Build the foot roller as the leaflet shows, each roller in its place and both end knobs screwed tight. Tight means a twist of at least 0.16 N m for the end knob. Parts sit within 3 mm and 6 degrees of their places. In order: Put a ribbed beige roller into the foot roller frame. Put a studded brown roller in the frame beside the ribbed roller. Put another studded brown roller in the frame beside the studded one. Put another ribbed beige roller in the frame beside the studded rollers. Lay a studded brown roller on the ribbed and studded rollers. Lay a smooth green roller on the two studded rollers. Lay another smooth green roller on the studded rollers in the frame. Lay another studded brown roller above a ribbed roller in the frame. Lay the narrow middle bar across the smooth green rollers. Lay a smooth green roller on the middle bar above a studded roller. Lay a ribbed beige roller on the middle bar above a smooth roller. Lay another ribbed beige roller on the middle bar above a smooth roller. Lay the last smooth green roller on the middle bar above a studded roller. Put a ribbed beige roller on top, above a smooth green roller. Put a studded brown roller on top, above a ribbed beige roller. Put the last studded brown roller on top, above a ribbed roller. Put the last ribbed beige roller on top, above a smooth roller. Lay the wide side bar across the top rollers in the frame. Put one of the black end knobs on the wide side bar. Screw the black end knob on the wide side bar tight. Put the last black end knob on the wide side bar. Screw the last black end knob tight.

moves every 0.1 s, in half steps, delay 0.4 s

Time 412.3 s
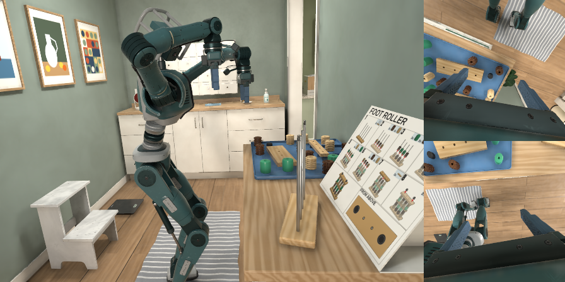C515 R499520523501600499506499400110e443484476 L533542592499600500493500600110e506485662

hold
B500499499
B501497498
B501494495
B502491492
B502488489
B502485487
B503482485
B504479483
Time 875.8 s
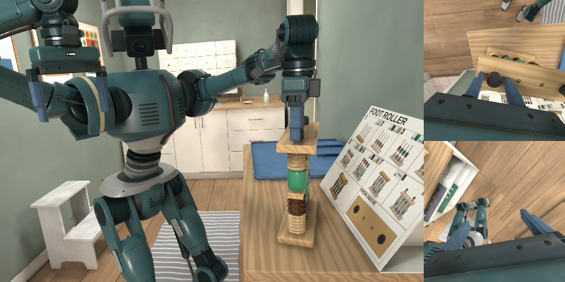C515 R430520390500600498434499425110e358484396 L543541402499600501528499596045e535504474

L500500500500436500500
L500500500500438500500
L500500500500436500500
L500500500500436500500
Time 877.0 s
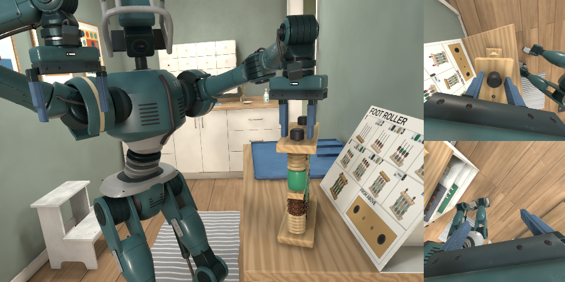C515 R430520390500600498434499425110e358484396 L544541401499600499410499544045e535504475

L500500500500436500500
L500500500500438500500
L500500500500436500500
L498500499500436500500
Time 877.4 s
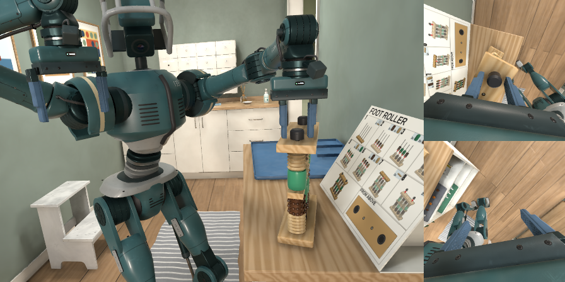C515 R430520390500600498434499425110e358484396 L544541402499600499400499499045e535503475

L498500499500450500500
L500500500500474500500
hold
hold
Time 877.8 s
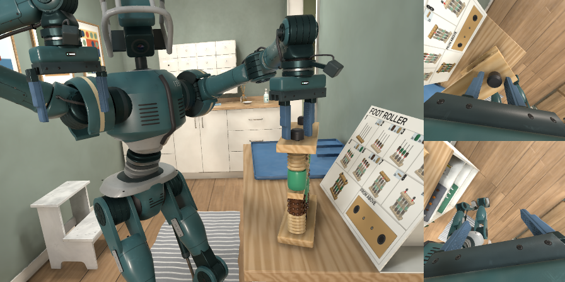C515 R430520390500600498434499425110e358484396 L544541402500600499411499454045e535503475

hold
hold
hold
hold
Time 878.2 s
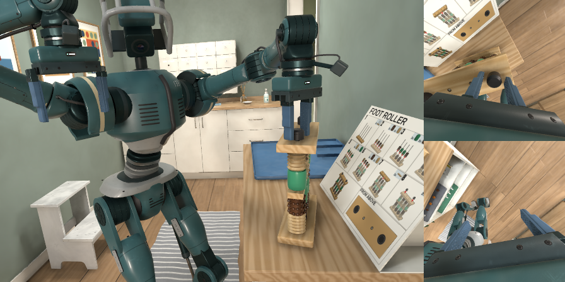C515 R430520390500600498434499425110e358484396 L544541402500600499420499440045e535503475

L500500500500500500496
hold
L500500500500500500496
hold
L500500500500500500496
hold
L500500500500500500496
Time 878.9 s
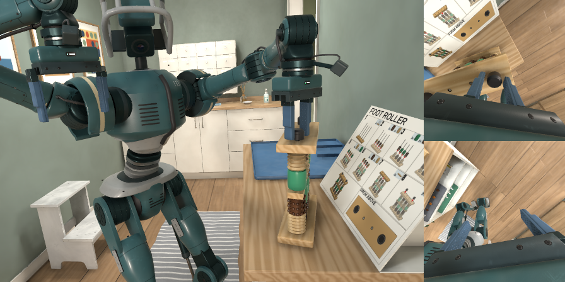C515 R430520390500600498434499425110e358484396 L544541402500600499420499440038e535503475

hold
L500500500500500500496
hold
hold
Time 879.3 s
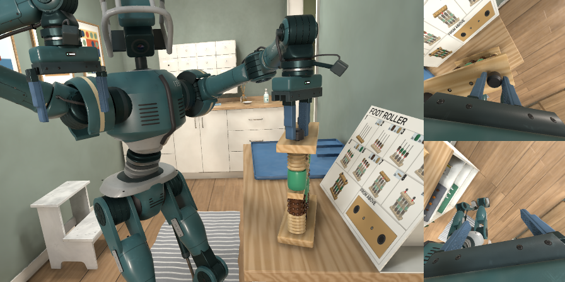C515 R430520390500600498434499425110e358484396 L544541402500600499420499440030e535503475

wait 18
L500500500500518500500
L500500500500550500500
L500500500500574500500
L500500500500582500500
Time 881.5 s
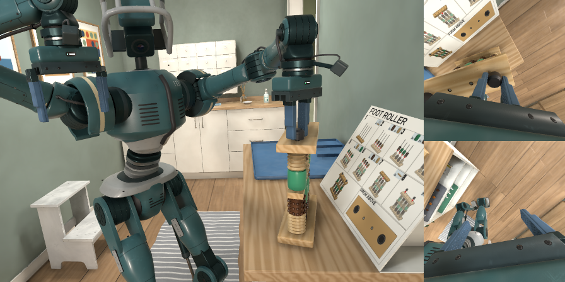C515 R430520390500600498434499425110e358484396 L544541402500600499420499440029e535503475

L500500500500582500500
L500500500500584500500
L500500500500582500500
L500500500500582500500
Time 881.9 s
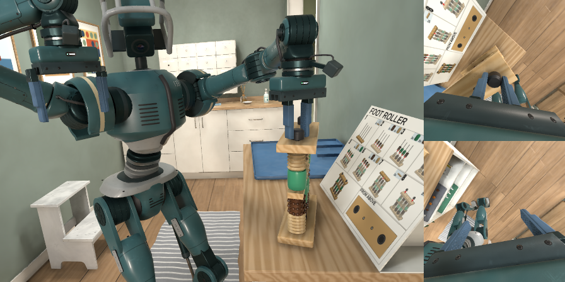C515 R430520390500600498434499425110e358484396 L544541402499600499402499481029e535503475

L500500500500584500500
L500500500500582500500
L500500500500582500500
L500500500500582500500
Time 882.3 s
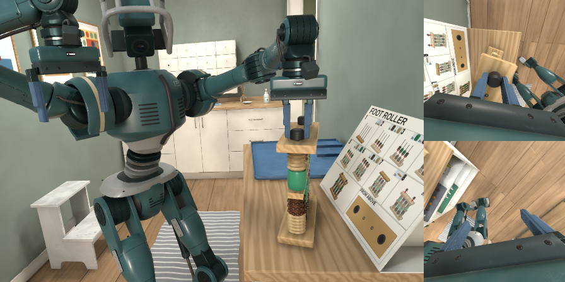C515 R430520390500600498434499425110e358484396 L544541401499600499408499539029e535504475

L500500500500584500500
L500500500500584500500
L500500500500582500500
L500500500500582500500
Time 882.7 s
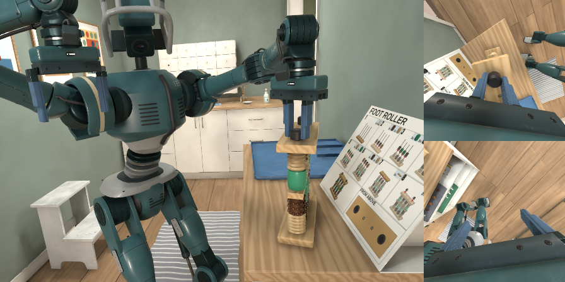C515 R430520390500600498434499425110e358484396 L543541401499600500446499584029e535504474

L500500500500582500500
L500500500500582500500
L500500500500582500500
L500500500500584500500
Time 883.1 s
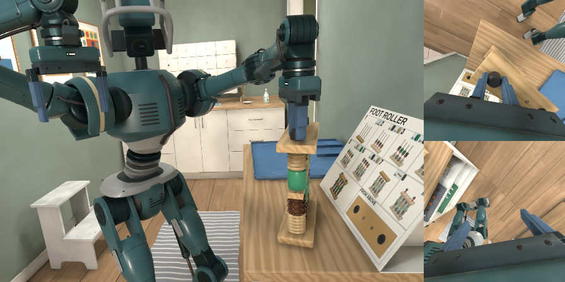C515 R430520390500600498434499425110e358484396 L543541402499600501496499600029e535504474

L500500500500584500500
L500500500499566502500
L500500500500532500500
hold
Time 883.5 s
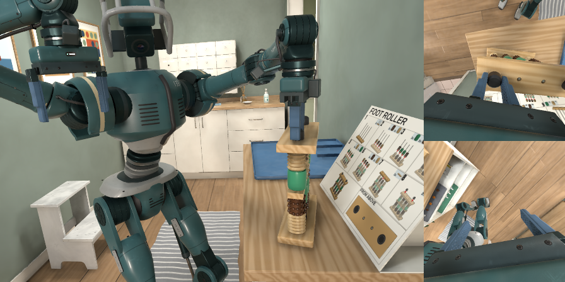C515 R430520390500600498434499425110e358484396 L543541402500600501559499581029e535505474

hold
L500500500500500500516
hold
hold
